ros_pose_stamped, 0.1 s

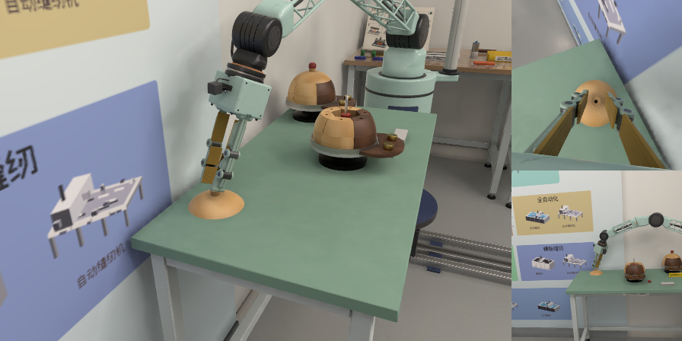R 1050 -612 74, 26 -29 -92, -75 -66 0, 43. Base. Camera 1923 -396 512, -90 -12 -43, -12 99 -2
pose: {position: {x: 1.0501, y: -0.6121, z: 0.0736}, orientation: {x: 0.892, y: -0.406, z: 0.181, w: 0.081}}
gripper: {position: 0.0427}
base: {forward: 0.0000, left: 0.0000, turn_left: 0.000}

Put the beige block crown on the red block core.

pose: {position: {x: 1.0502, y: -0.6121, z: 0.0648}, orientation: {x: 0.892, y: -0.406, z: 0.182, w: 0.081}}
